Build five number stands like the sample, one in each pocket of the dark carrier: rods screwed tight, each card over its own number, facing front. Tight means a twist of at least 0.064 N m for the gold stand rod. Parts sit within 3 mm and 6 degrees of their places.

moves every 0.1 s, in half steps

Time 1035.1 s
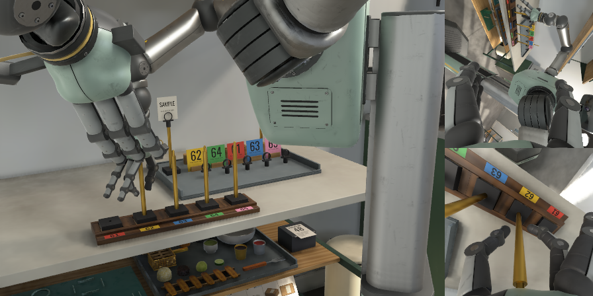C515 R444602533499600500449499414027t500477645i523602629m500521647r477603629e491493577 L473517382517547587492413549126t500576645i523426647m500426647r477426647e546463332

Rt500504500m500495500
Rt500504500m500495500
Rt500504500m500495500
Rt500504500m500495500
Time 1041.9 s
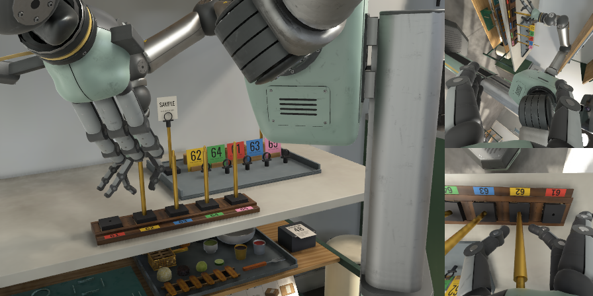C515 R444601533500600500413500451032t500474645i523597634m500524647r477603629e492496578 L473517382517547587491413549126t500576645i523426647m500426647r477426647e546462332

R501486502500502500500
R500476504500506500500i500504497
R499470512500506500500
R491482530500504500500
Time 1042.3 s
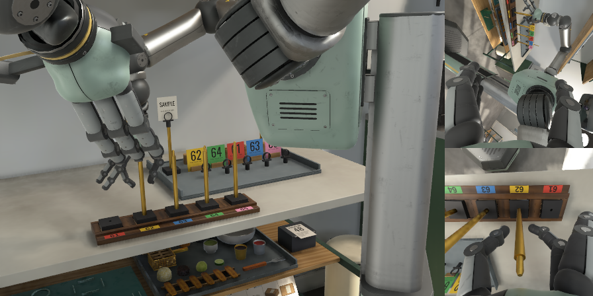C515 R443597535500600500412500453032t500474645i523599632m500524647r477603629e493494579 L473517382517547587492413549126t500576645i523426647m500426647r477426647e546464332

R481490550500504500500i500504496
R475496568500506500500
R479498577i500504497
R502500578500502500500i500503498e530496524
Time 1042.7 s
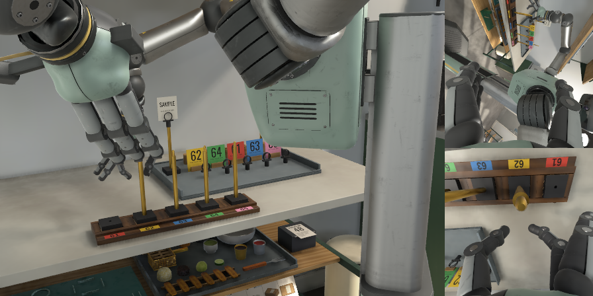C515 R439596549500600500410500456032t500474645i523601631m500524647r477603629e496494582 L473517382517547587491413549126t500576645i523426647m500426647r477426647e546464332

R526500578i500503497
R540502576501502502500
R548504579i500502498
R550504579e559498535
